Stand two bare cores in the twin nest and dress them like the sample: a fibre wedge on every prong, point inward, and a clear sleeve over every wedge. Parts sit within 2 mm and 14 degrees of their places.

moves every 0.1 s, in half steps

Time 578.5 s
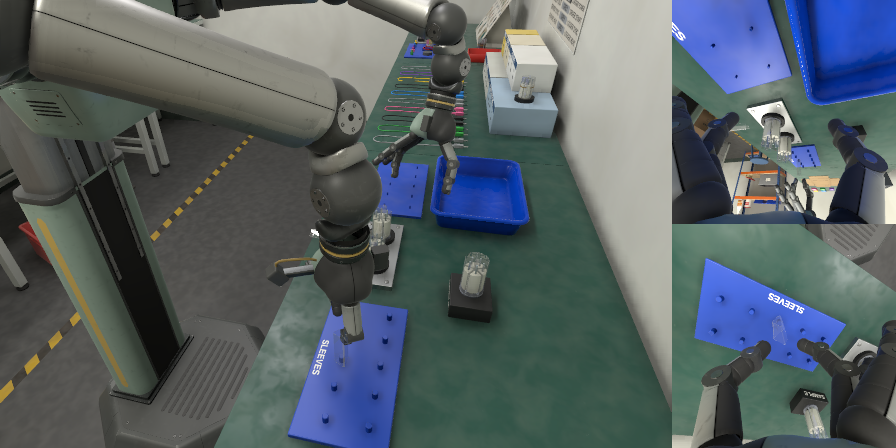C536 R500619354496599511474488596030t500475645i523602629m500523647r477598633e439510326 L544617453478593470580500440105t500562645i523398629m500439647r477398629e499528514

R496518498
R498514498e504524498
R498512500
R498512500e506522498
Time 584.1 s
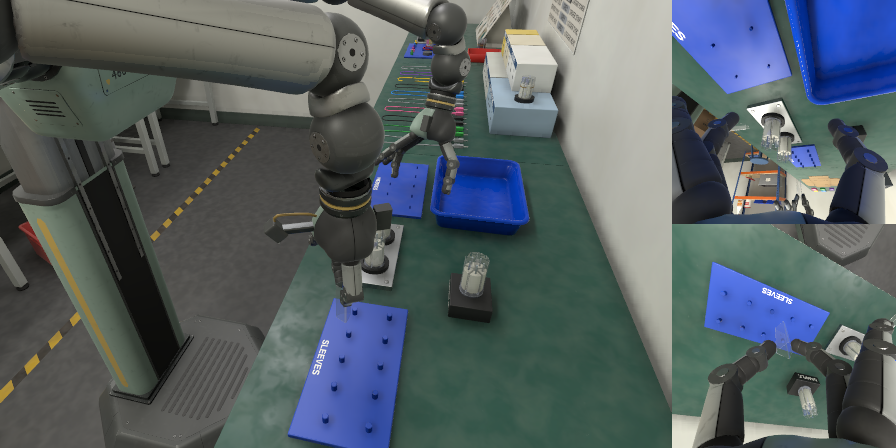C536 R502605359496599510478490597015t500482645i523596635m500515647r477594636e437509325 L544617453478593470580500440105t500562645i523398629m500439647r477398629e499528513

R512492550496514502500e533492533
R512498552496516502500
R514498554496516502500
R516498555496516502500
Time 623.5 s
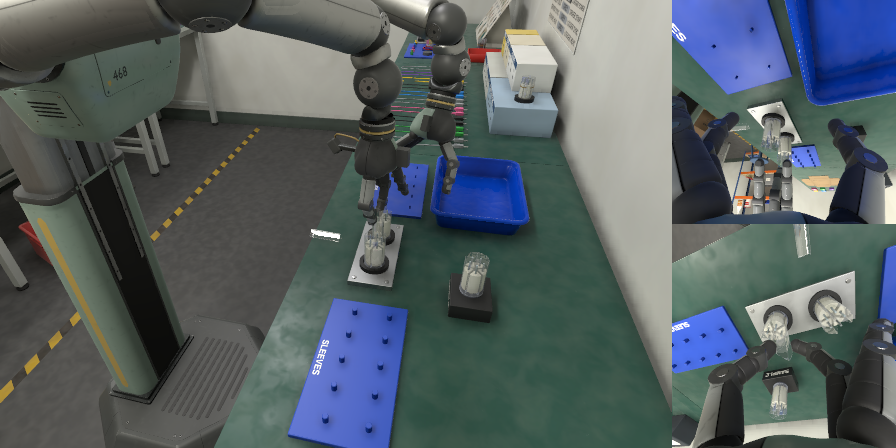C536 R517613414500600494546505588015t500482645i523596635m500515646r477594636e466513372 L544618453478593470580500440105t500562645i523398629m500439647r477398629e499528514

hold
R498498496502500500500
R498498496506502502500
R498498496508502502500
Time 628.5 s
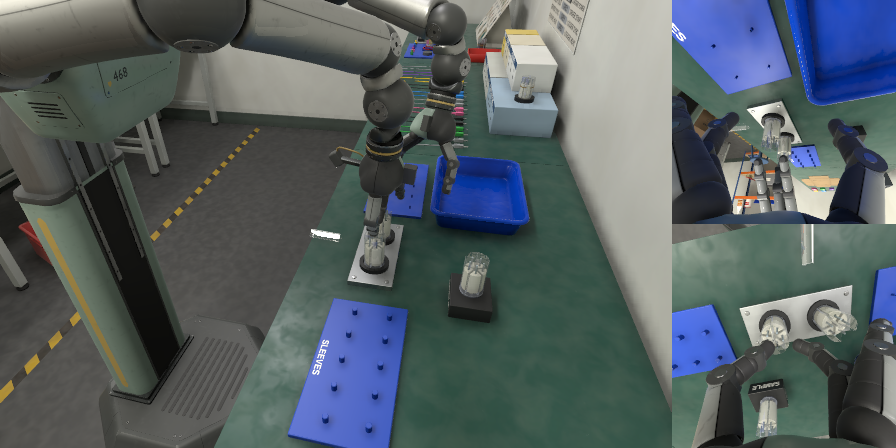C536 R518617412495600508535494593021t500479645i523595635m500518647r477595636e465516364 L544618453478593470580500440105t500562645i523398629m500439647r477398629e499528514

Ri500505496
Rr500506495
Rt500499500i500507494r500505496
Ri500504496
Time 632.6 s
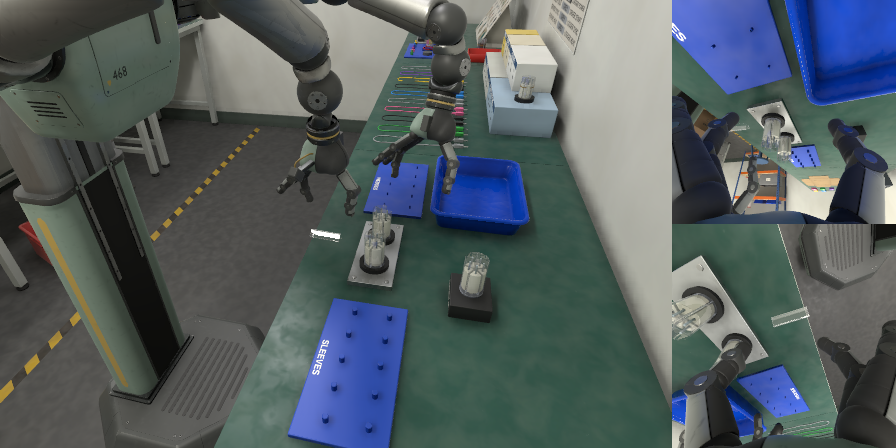C536 R494619434502600509414497550078t500451645i523602629m500547647r477601630e464505370 L544617453478593470580500440105t500562645i523398629m500439647r477398629e499528514

R484524511500474498500
R488528508502476498500e508512514
R492530506502478496500
R494528506500484496500
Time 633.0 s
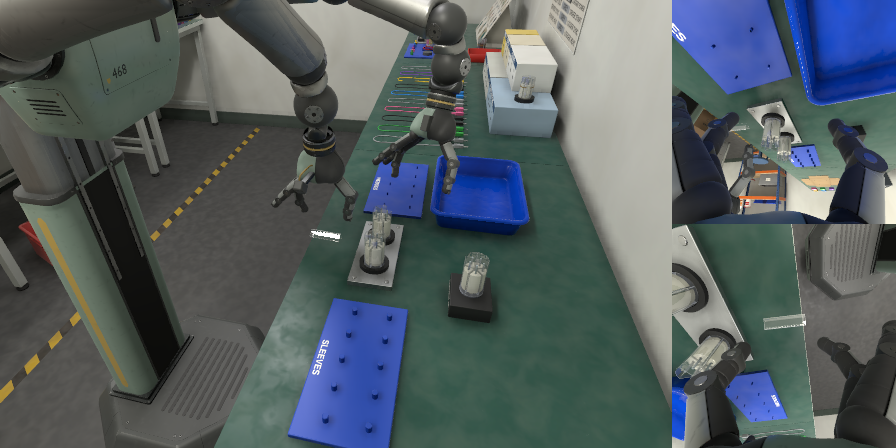C536 R492625436502600510406498534078t500451645i523602629m500547647r477601630e465507373 L544617453478593470580500440105t500562645i523398629m500439647r477398629e499528513

R496526504500490498500
R498520502
R496520498500498500500
R496516498
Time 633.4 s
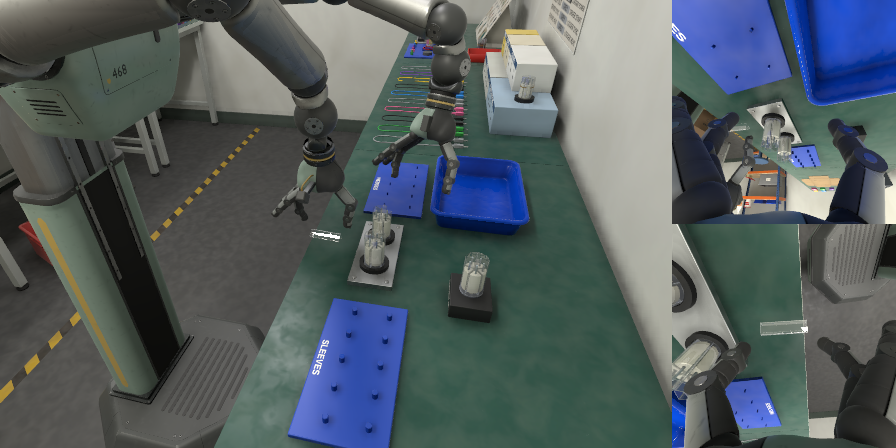C536 R492630436502600509405499531078t500451645i523602629m500547647r477601630e467511375 L544618453478593470580500440105t500562645i523398629m500439647r477398629e499528513

R496510500
R496504500
hold
hold
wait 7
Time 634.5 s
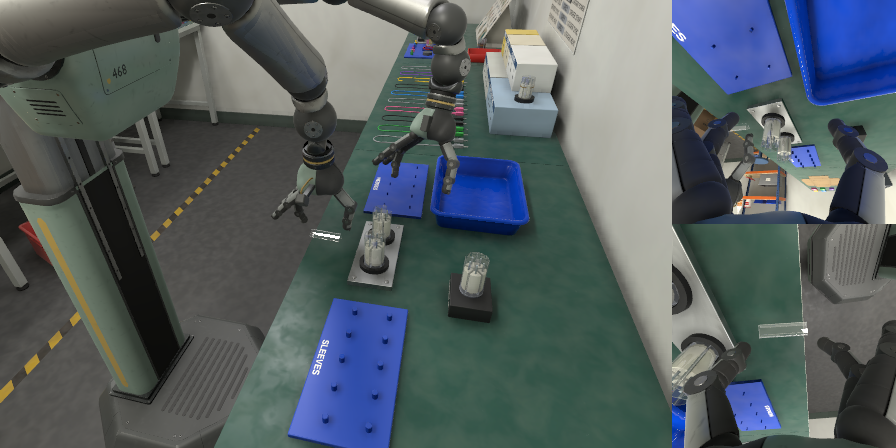C536 R492631436502600510405499531078t500451645i523602629m500547647r477601630e467512375 L544618453478593470580500440105t500562645i523398629m500439647r477398629e499528513

R498506500
R498514500500502498500
R498520500
R498522500
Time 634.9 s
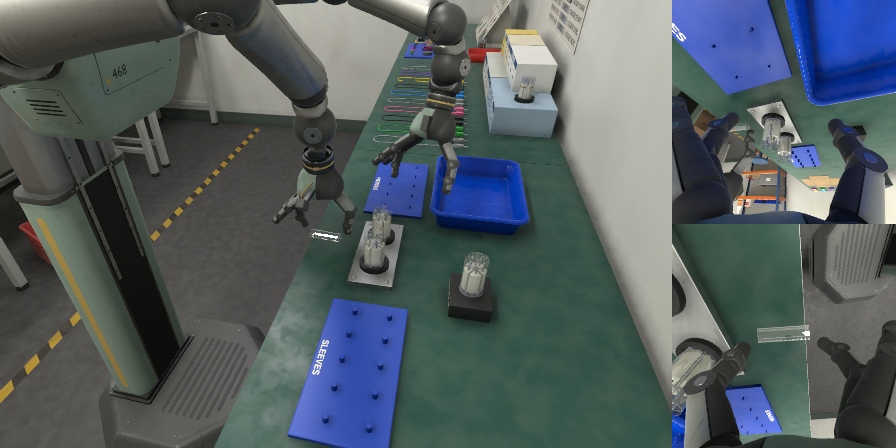C536 R492635436503600509405500532078t500451645i523602629m500547647r477601630e468514376 L544618453478593470580500440105t500562645i523398629m500439647r477398629e499528513

R498518500500502500500
R498514498
R498510496
R496508498
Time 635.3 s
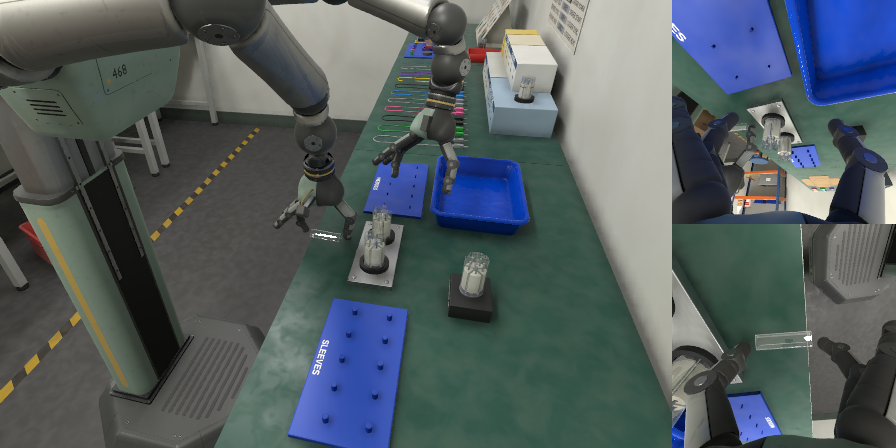C536 R492638436503600509405499533078t500451645i523602629m500547647r477601630e468517376 L544618453478593470580500440105t500562645i523398629m500439647r477398629e499528513

R496508498
R496508498
hold
R498500500
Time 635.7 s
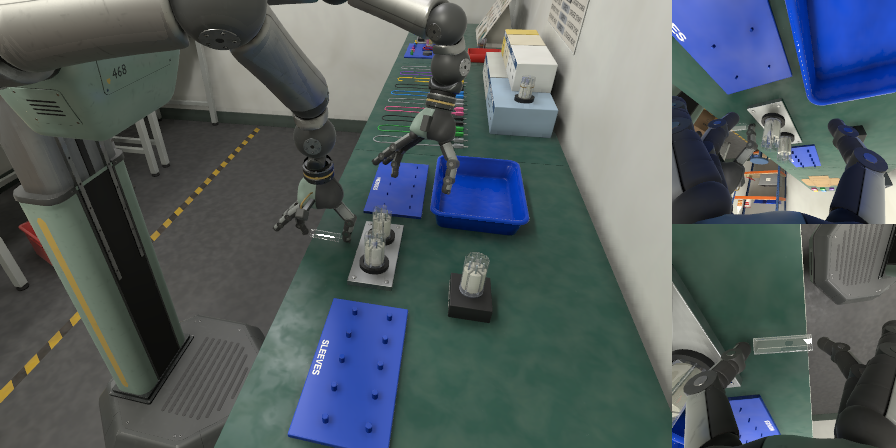C536 R492639436503600509405500533078t500451645i523602629m500547647r477601630e469518376 L544617453478593470580500440105t500562645i523398629m500439647r477398629e499528513

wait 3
Rt500504500m500497500
Rt500505500m500496500
Rm500496500
Rm500495500
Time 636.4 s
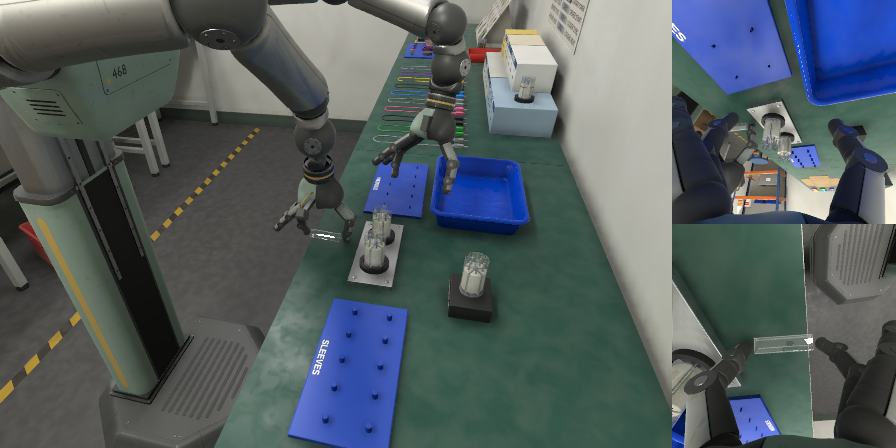C536 R492639436503600509405500533073t500453645i523602629m500544647r477601630e469518376 L544618453478593470580500440105t500562645i523398629m500439647r477398629e499528513

Rm500495500
Rm500495500
Rt500504500m500495500
Rt500505500m500495500
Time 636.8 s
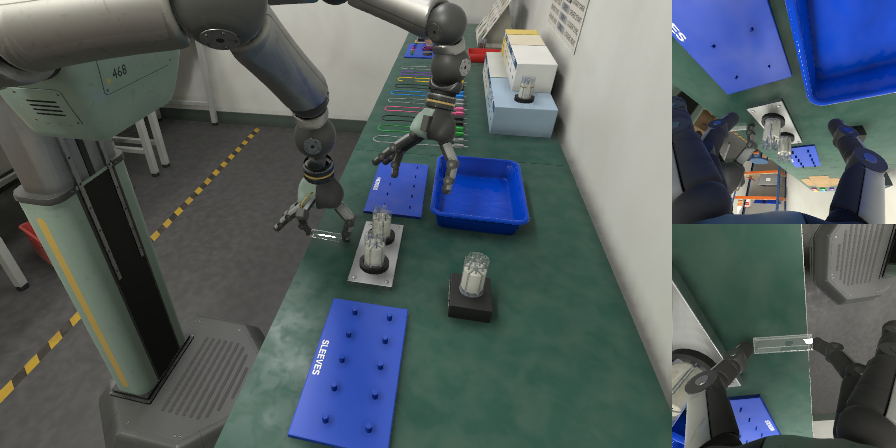C536 R492639436503600509405500533068t500454645i523602629m500539647r477601630e469518376 L544618453478593470580500440105t500562645i523398629m500439647r477398629e499528513

Rm500495500
Rt500505500m500495500
Rt500505500m500495500
Rt500501500m500498499
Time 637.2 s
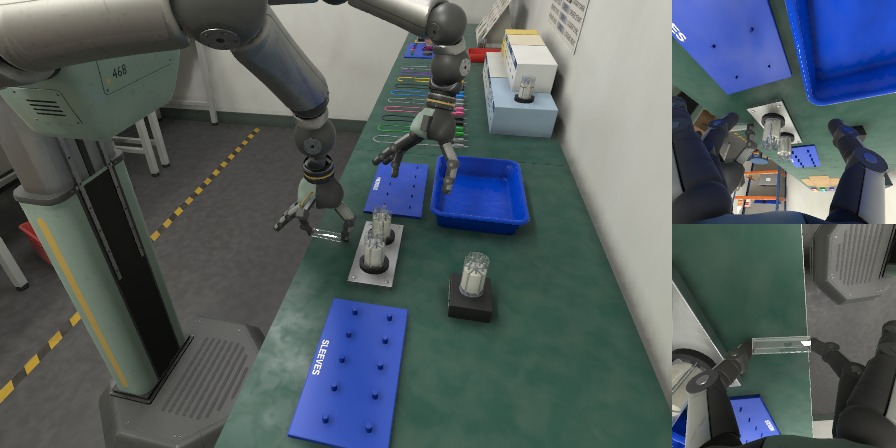C536 R492639437503600509405500533061t500456645i523602629m500534647r477601630e469518376 L544618453478593470580500440105t500562645i523398629m500439647r477398629e499528513

Rt500503500i500497503m500496499r500499500
Ri500495504r500498502
Rt500504500i500494505r500498502
Rr500499501
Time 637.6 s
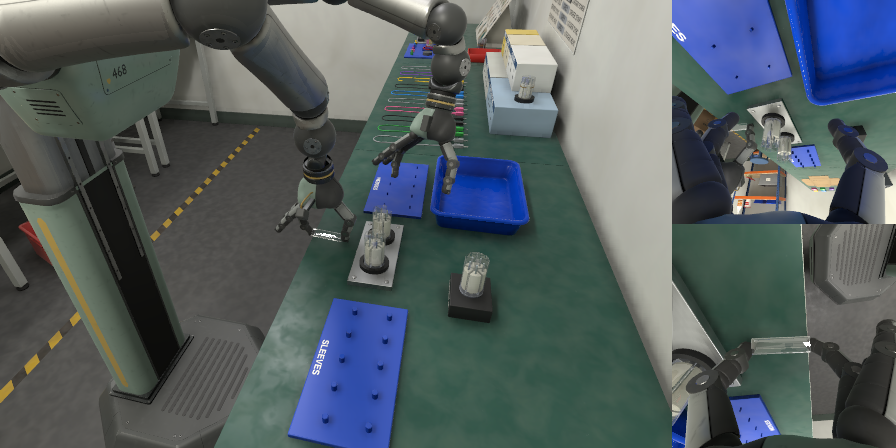C536 R492639437503600509405500532060t500456645i523598633m500534646r477598633e469518376 L544617453478593470580500440105t500562645i523398629m500439647r477398629e499528513

Ri500496503
Ri500496503
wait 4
R498498498
R498496500
R498492500
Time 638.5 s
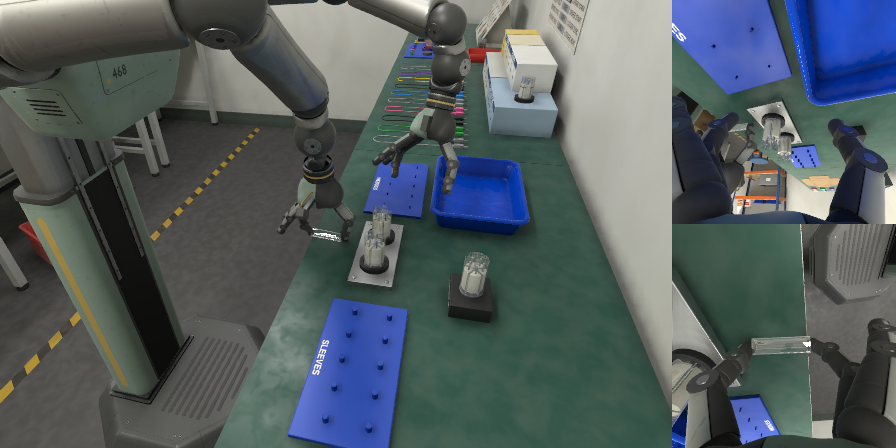C536 R492639437503600509405500532060t500456645i523594636m500534646r477598633e469518376 L544618453478593470580500440105t500562645i523398629m500439647r477398629e499528513

R498488500
R498482496
R498480494e496482496
R498480490
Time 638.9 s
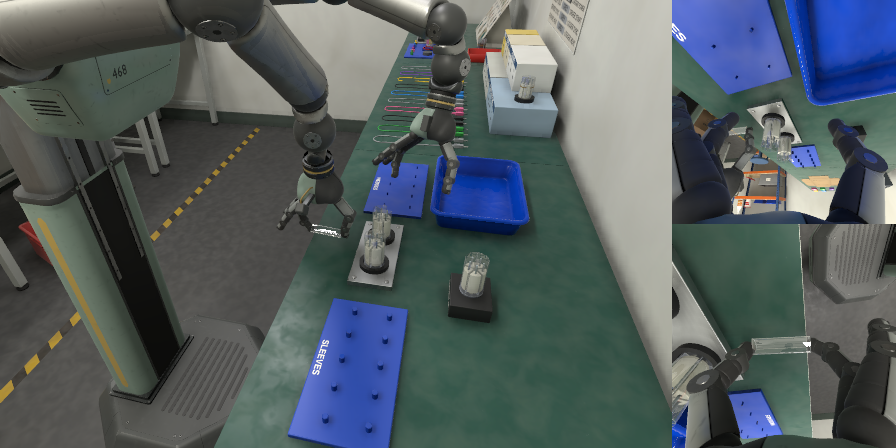C536 R492636436503600509405500533060t500456645i523594636m500534646r477598633e468515376 L544618453478593470580500440105t500562645i523398629m500439647r477398629e499528513

R495482484
R493482474
R491484464500498500500
R489486458
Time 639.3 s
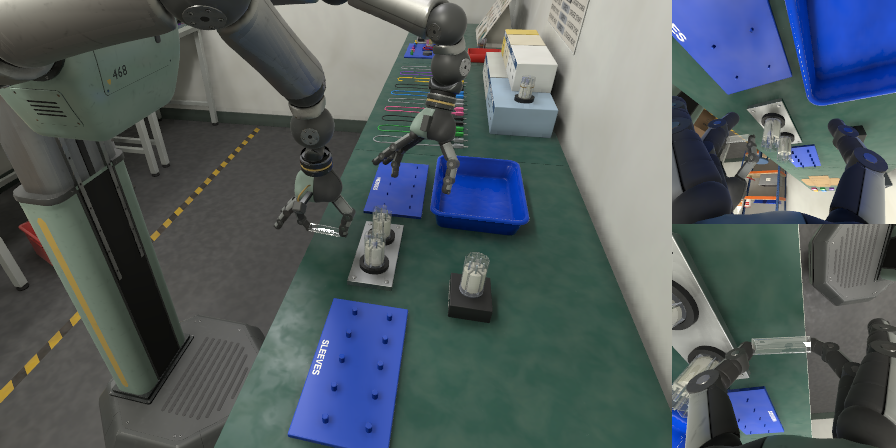C536 R491632431503600509405500532060t500456645i523594636m500534646r477598633e466512371 L544617453478593470580500440105t500562645i523398629m500439647r477398629e499528513

R488490454500498500500
R486494450500496500500e486500452
R486496446e482510443
R488496446500498500500
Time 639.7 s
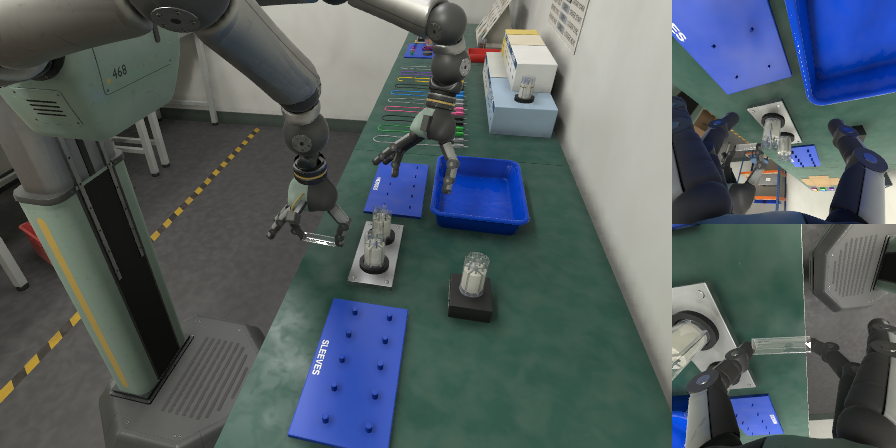C536 R489631420503600509405500530060t500456645i523594636m500534646r477598633e463511360 L544618453478593470580500440105t500562645i523398629m500439647r477398629e499528513

R488496446500498500500e480510447
R490496446500496498500e478516443
R490500444
R494502442498498500500e474516451
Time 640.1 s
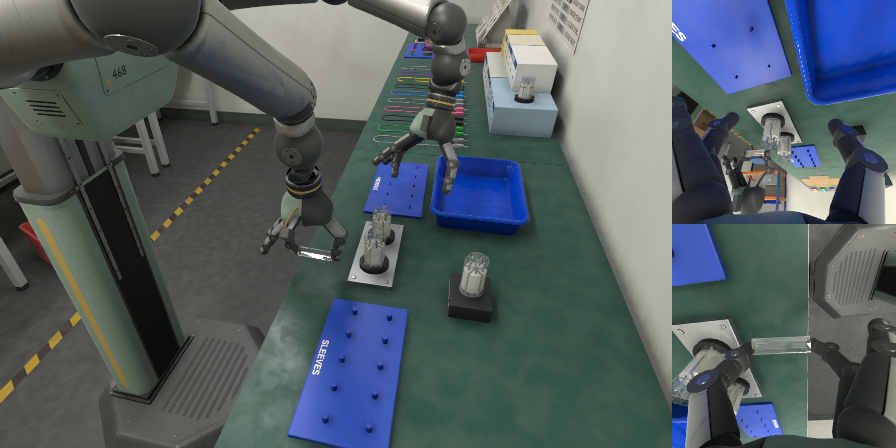C536 R487631409503599510404500528060t500456645i523594636m500534646r477598633e458513348 L544617453478593470580500440105t500562645i523398629m500439647r477398629e499528513

R498500442498498500500e474522449
R498500444500498500500
R498498446500498500500
R496500448498496500500e473512463
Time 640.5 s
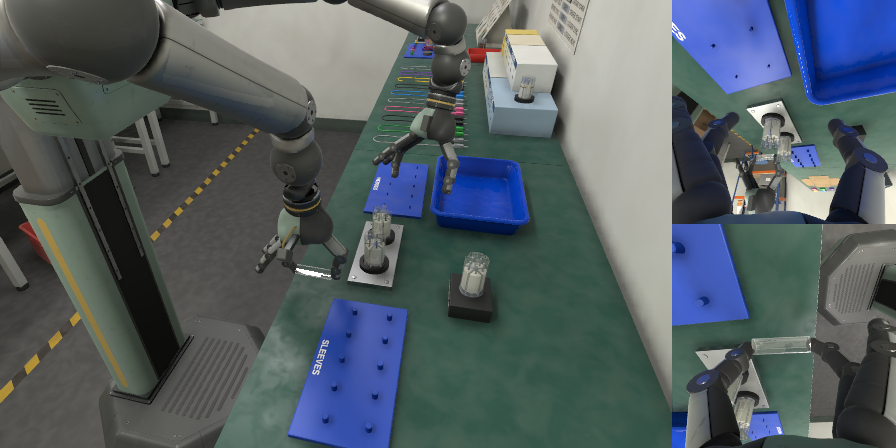C536 R487631396503600509404500526060t500456645i523594636m500534646r477598633e452515338 L544618453478593470580500440105t500562645i523398629m500439647r477398629e499528513

R496498448e469520459
R498498446500498500500
R502496448500498500500
R506496450e477510475
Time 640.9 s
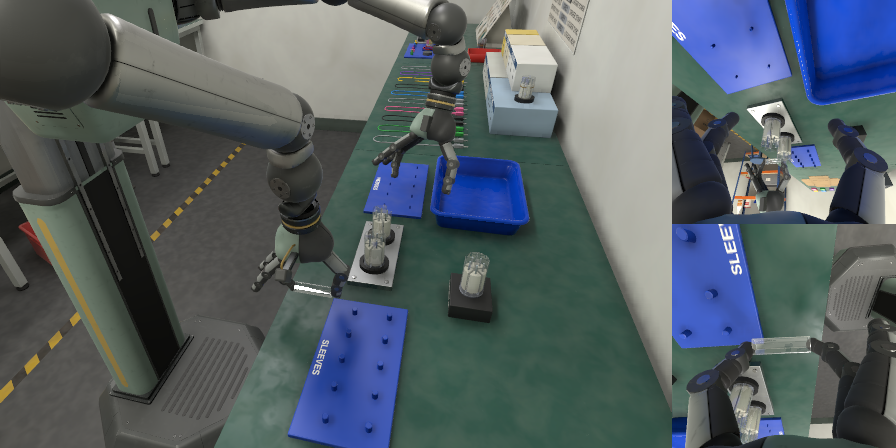C536 R487631384503600509403500524060t500456645i523594636m500534646r477598633e445517330 L544617453478593470580500440105t500562645i523398629m500439647r477398629e499528514

R508498454498498500500e479520475
R510500454
R510500456500498500500
R510500458500498498500
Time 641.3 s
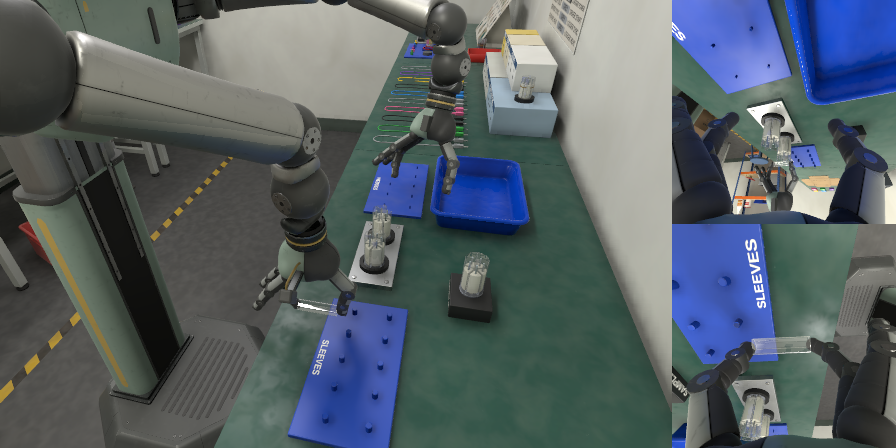C536 R489631374502600509403500523060t500456645i523594636m500534646r477598633e440520325 L544617453478593470580500440105t500562645i523398629m500439647r477398629e499528513

R511502460500498498500
R509504466
R505506474
R503506478
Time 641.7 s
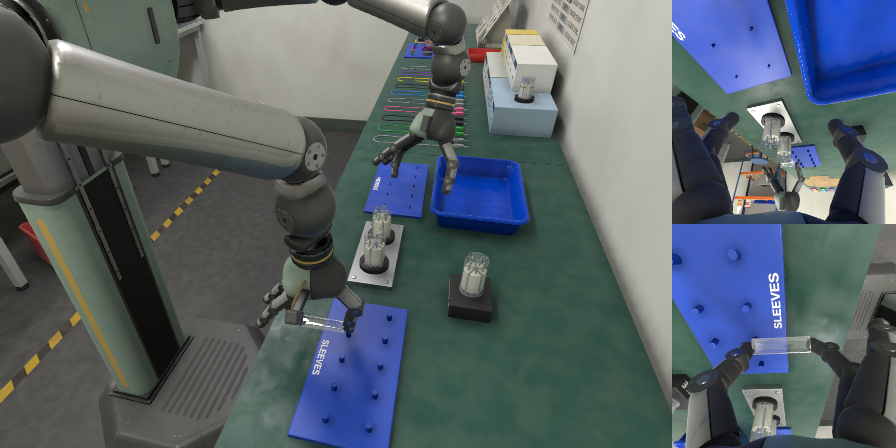C536 R492632367503600509402501522060t500456645i523594636m500534646r477598633e438520323 L544617453478593470580500440105t500562645i523398629m500439647r477398629e499528514

R503506478e498514496
R501508484
R500510492e502520498
R500508496
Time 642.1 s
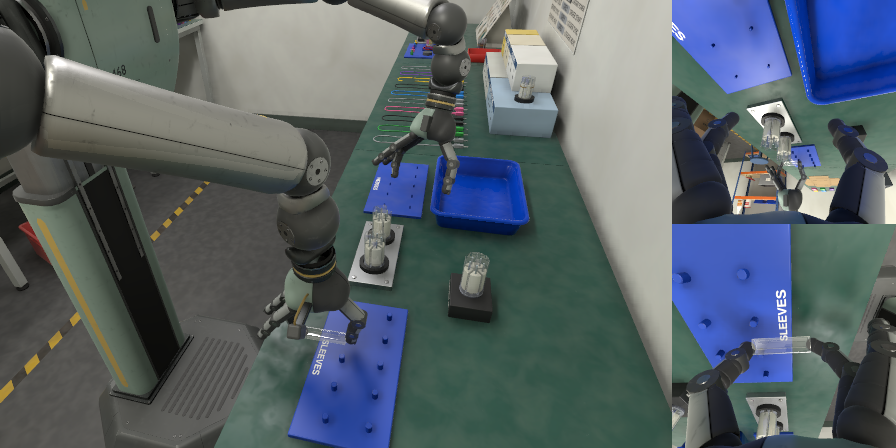C536 R492634363503600509402501522060t500456645i523594636m500534646r477598633e436523321 L544617453478593470580500440105t500562645i523398629m500439647r477398629e499527513

R500506498
hold
hold
R498498500500498500500
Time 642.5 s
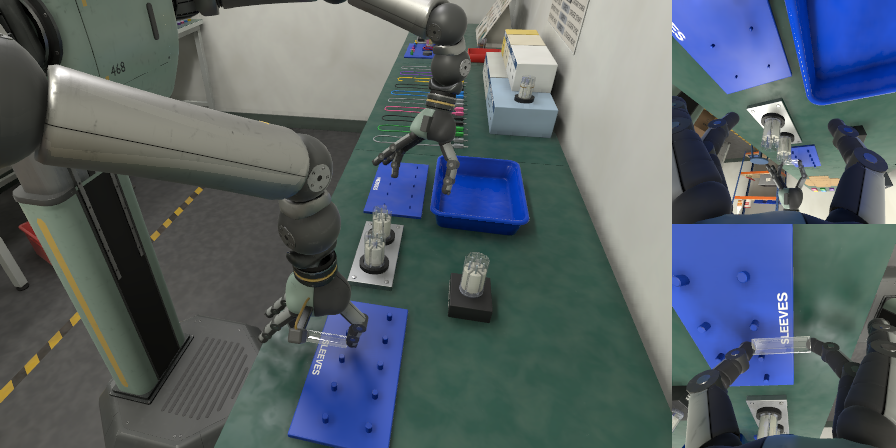C536 R493635362503600509402501522060t500456645i523594636m500534646r477598633e437524321 L544618453478593470580500440105t500562645i523398629m500439647r477398629e499527513

hold
hold
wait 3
R500498504
hold
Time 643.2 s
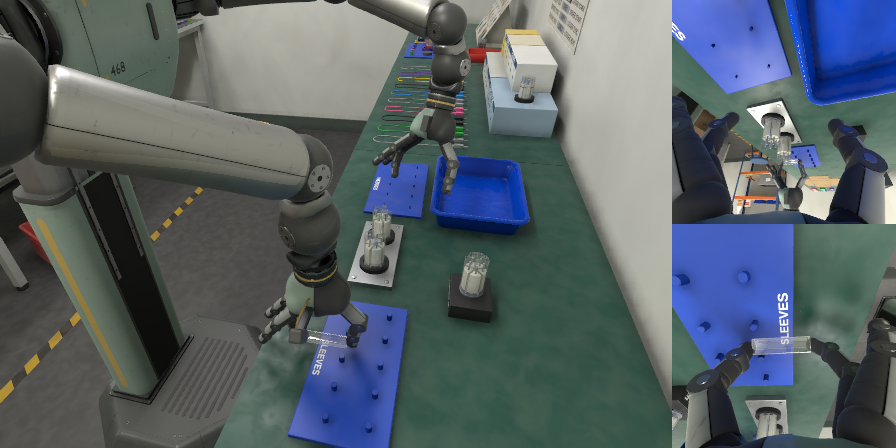C536 R493635363503600509402501521060t500456645i523594636m500534646r477598633e437524321 L544617453478593470580500440105t500562645i523398629m500439647r477398629e499527513

hold
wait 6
R498500502
R498502502
R498504500
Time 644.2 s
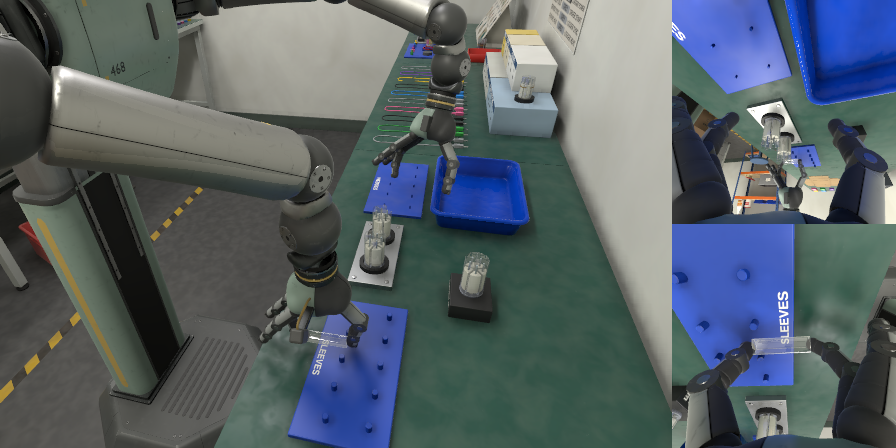C536 R493636363503600509402501521060t500456645i523594636m500534646r477598633e437524321 L544617453478593470580500440105t500562645i523398629m500439647r477398629e499527513

R496504498
R496504500
R496504500
hold
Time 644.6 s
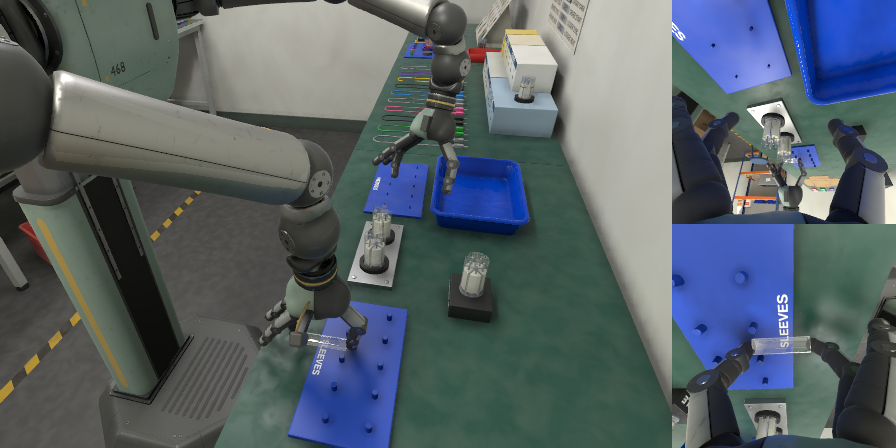C536 R492637362503600509402501521060t500456645i523594636m500534646r477598633e437525321 L544617453478593470580500440105t500562645i523398629m500439647r477398629e499527513

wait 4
Rt500502500m500498500
Rt500499500m500499500
Rm500501500
Rt500499500
Rt500499500m500502500
Rt500498500
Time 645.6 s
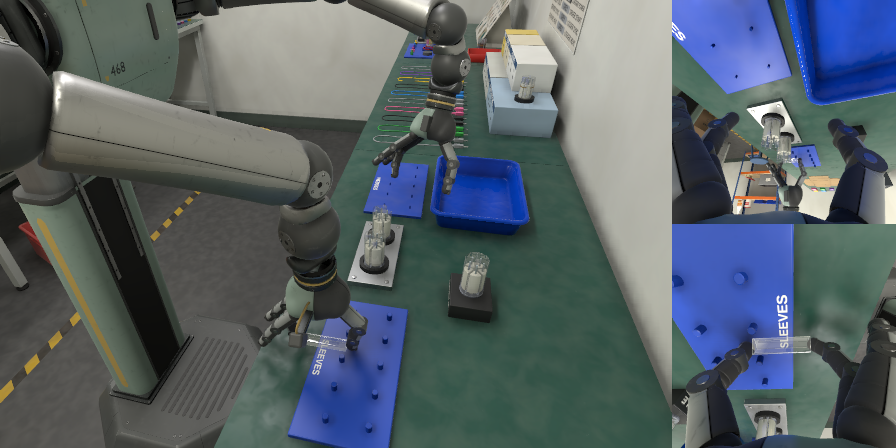C536 R492637362503600509402501521062t500455645i523594636m500535647r477598633e437525321 L544617453478593470580500440105t500562645i523398629m500439647r477398629e499527513

Rt500495500i500501500m500506500
Rt500494500i500505497m500510500r500502498
Ri500506495r500504497
Rt500498500i500506495m500506500r500504496
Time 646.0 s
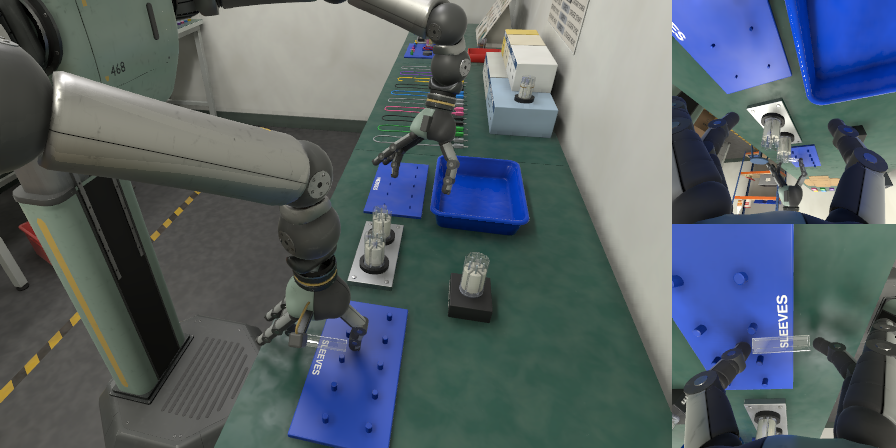C536 R492637362503600509402501521073t500451645i523597634m500542647r477598633e437525321 L544617453478593470580500440105t500562645i523398629m500439647r477398629e499527513

Rt500501500m500503500
Rt500502500i500505495r500503497
hold
Ri500503498
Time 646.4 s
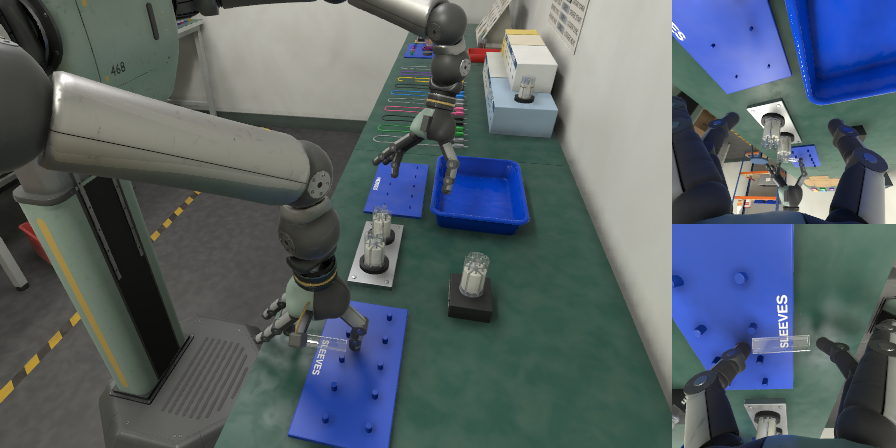C536 R492637362503600509402501521077t500451645i523599632m500546647r477602629e437525321 L544617453478593470580500440105t500562645i523398629m500439647r477398629e499527513

Ri500504496
Ri500504496
Ri500502498
R498496502e500508502
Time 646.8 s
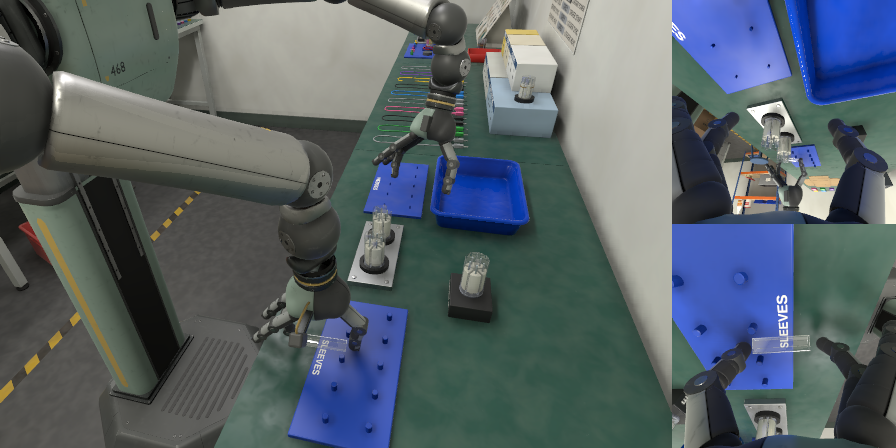C536 R492637362503600509402501521076t500452645i523603629m500546647r477602629e437525321 L544617453478593470580500440105t500562645i523398629m500439647r477398629e499527513

R498488502
R498480500
R500474500
R496476502
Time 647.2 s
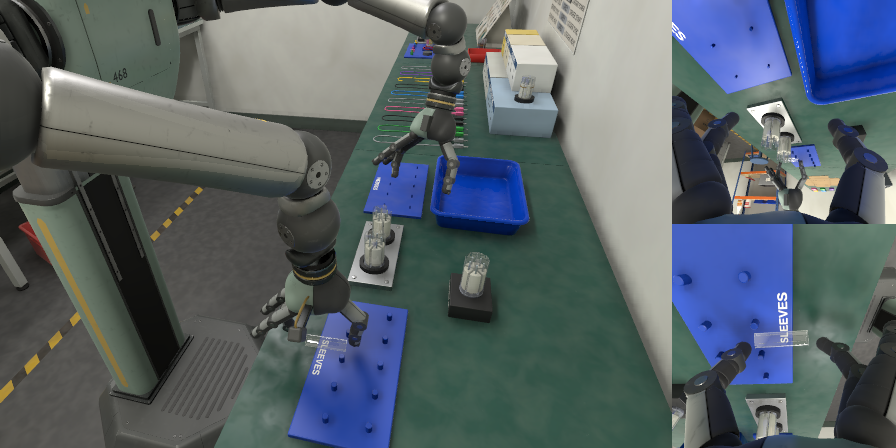C536 R492634362503600509402501521076t500452645i523603629m500546647r477602629e436524321 L544617453478593470580500440105t500562645i523398629m500439647r477398629e499528514

R498476502
R498482500
hold
R498496500
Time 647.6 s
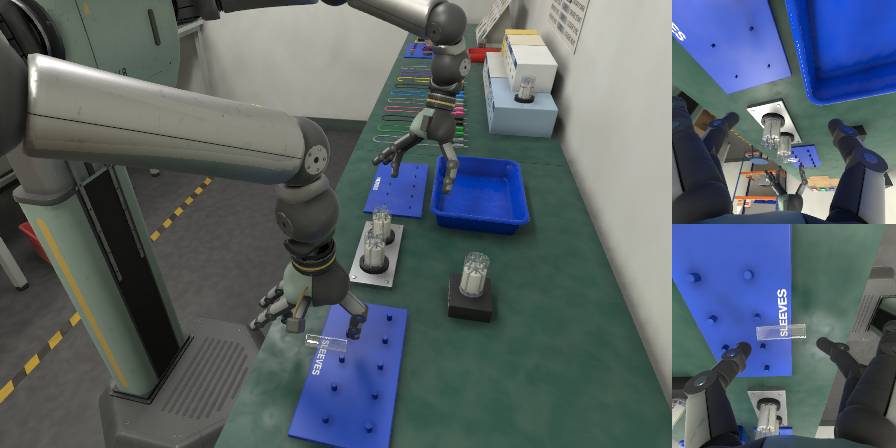C536 R492630362503600509402501521076t500452645i523603629m500546647r477602629e435523320 L544617453478593470580500440105t500562645i523398629m500439647r477398629e499528514

hold
hold
hold
R496500500500508500500t500503500m500497500
R496500500502516500500t500506500m500493500
